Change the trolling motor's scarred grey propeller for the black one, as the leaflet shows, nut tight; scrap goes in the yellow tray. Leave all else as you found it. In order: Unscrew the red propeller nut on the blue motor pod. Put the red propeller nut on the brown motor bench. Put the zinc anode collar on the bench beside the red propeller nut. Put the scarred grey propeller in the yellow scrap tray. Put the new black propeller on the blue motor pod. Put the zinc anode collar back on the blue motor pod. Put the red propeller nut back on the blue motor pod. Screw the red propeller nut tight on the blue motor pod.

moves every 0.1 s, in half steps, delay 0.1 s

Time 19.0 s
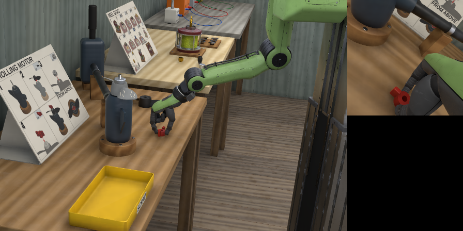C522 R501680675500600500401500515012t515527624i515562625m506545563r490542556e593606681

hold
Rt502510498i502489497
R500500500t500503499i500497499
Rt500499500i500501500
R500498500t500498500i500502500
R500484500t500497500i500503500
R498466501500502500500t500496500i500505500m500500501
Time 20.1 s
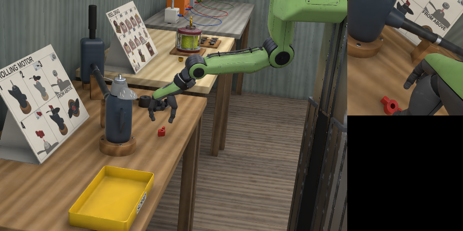C522 R501666676500600500402500519032t515515624i515578625m506545568r490540561e596604684

R494364492500514500500m500499505r500500504
R484360483500512500500m500499504
R467364468r500500501
R452374453501498497500
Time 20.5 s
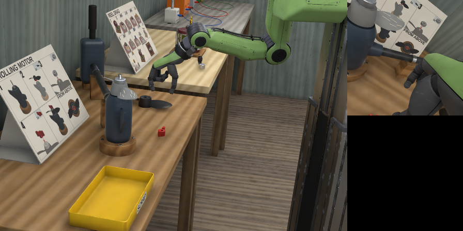C522 R499637673499600500404499527033t515514624i515579625m506544574r490540566e594603689

R437386438501486497500
R424402428500476500500
R412432416500468500500
R405462408500462500500
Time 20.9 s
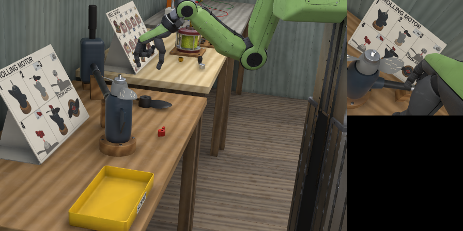C522 R485615660500600500401500516033t515514624i515579625m506544574r490540566e573606676

R407490409500462500500
R418510420500468500500
R448536448500480500500
R477554477499492503500
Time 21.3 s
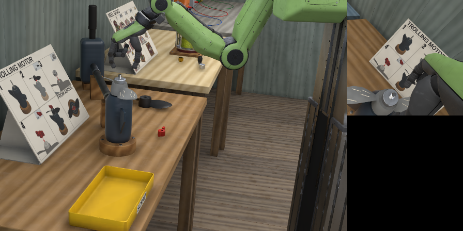C522 R467614643501600500400501491033t515514624i515579625m506544574r490540566e554602658

R498552494
R502536499
R500518500
R500508500500500500500
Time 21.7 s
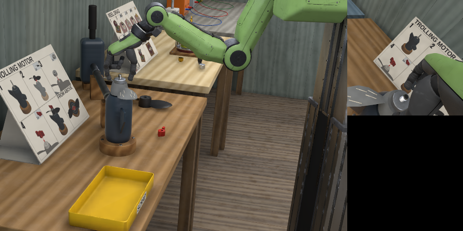C522 R466623641500600500401500489033t515514624i515579625m506544574r490540566e556603656

hold
hold
hold
hold
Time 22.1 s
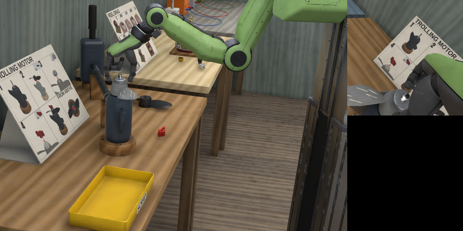C522 R466623641500600500401500489033t515514624i515579625m506544574r490540566e556603656

Rt500509500i500492500
Rt500512500i500488500
Rt500512500i500488500
Rt500509500i500495500
Rt500501499i500497499
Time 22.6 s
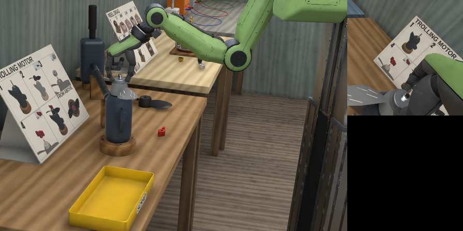C522 R466623641500600500401500489020t515523624i515570626m506544574r490540566e556603656

Rt500507498i501490497m500500498r500500498
Rt501514496i502483495m500500497r500500497
Rt501516496m500500497r500500497
Rt501517496i502484496m500500497r500500497
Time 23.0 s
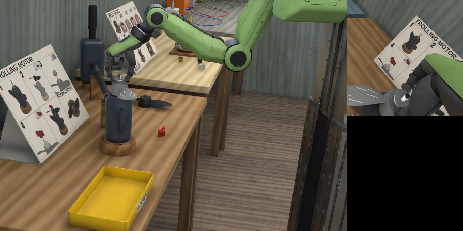C522 R466623641500600500401500489019t515523624i515568625m507544572r490540564e556603656

Rm500500497r500500497
R500496500m500500497r500500497
R499488498m500500497r500501497
R499478498
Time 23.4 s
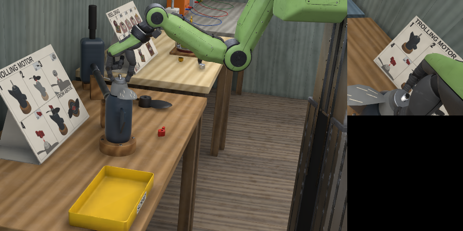C522 R466623641500600500401500489018t515523624i515568625m507544568r490540560e556603656

R500468500m500500497r500501498
R502458499
R500448500m500500497r500501498
R511452506500502500500
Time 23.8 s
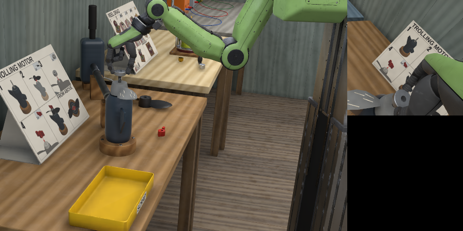C522 R466615641500600500401500489018t515523624i515568625m507544565r490541557e554602656

R532468519500506500500
R560492533500512500500
R587516548499518498500
R599550554499518498500
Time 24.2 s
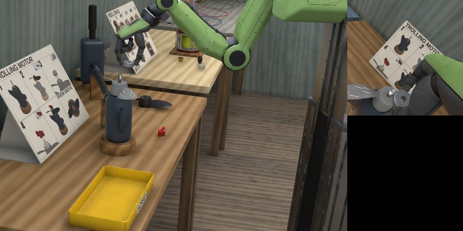C522 R474611646500600500400500495018t515523624i515568625m507544563r490542556e556603659

R596588553502516499500
R582622546500512500500
R562642534
R541654524500500500500
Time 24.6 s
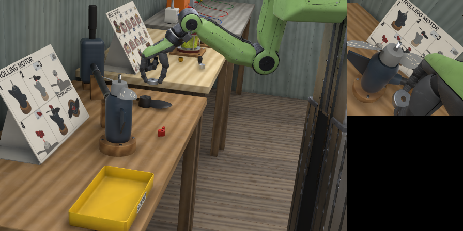C522 R493631656500600500400500506018t515523624i515568625m507544563r490542556e581608670

R521660513500496500500
R508654503500494500500
R502636499500494500500
R497608499m500501499r500501500
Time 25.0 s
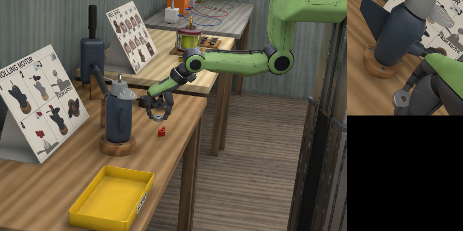C522 R498663659500600500400500503018t515523624i515568625m507544563r490542556e594607672

R497582499500496500500
R497556499
R498532501
R498514501
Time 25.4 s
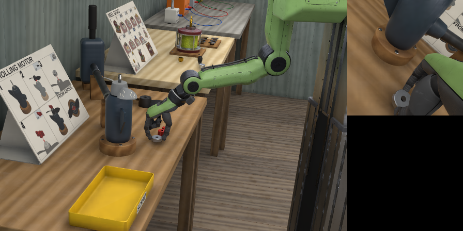C522 R497679659501600500400501501019t515523624i515568625m507545562r490543556e591608669

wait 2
R500500500
hold
Rt500509498i501492498
R500498500t500501500i500500501
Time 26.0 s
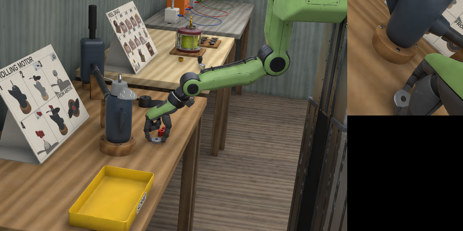C522 R497680659500600500400500501019t515523624i515568625m507545562r490543556e590608669

Rt500498500i500501500
Rt500497500i500502500
R500490500t500496500i500503499
R500474500t500493500i500509500m500499503r500499502
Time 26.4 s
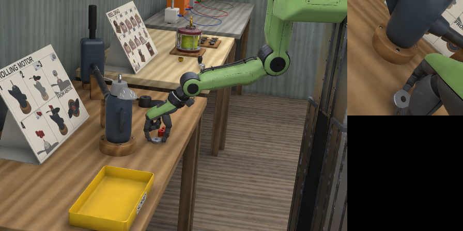C522 R497680659500600500400500501022t515521624i514570625m507545562r490543556e590608669

R500450500500502500500t500490500i500512500m500498507r500498506
R502426499m500498507r500497507
R502398499500504500500m500500506r500499506
R500374500500506500500m500501505r500500504
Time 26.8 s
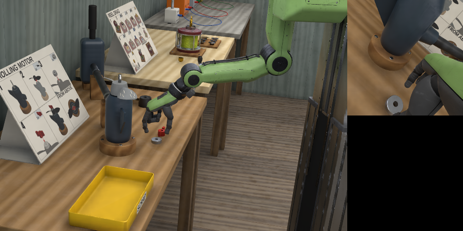C522 R497670659500600500400500502036t515511624i514582625m507543568r490541562e593608671

R494358496502502499500
R485350489506494500500
R469350478513482501500m500500501
R451354466520466500500i501501500
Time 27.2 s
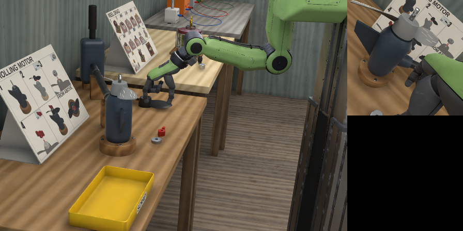C522 R496642658500600502400500502039t515510624i514583625m507544573r490541565e591607673

R429374454525452502500
R403402439526442504500
R394446434526440506500
R399494436524444510500
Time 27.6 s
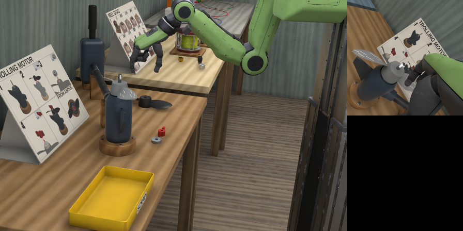C522 R485617652495599515403499477040t515510624i515584625m507544574r490541565e567606661

R430538453523456512500
R468564476518468512500
R496566491511482511500
R504550498505492507500
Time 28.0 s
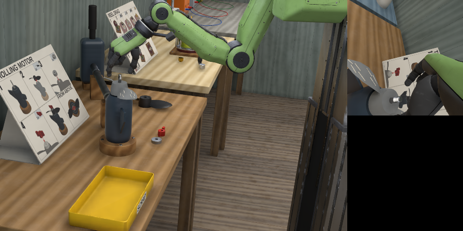C522 R466620641480594529419501442040t515510624i515584625m507544574r490541565e559604652

R502528499
hold
hold
R502504499m499500502
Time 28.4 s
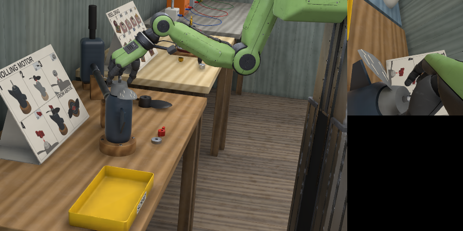C522 R466626641476592531421500439039t515510624i515584625m507543573r490541565e562605652

hold
Rt500505500i500495500m500500501
hold
Rt500505500i500495500
Rt500504500i500495500
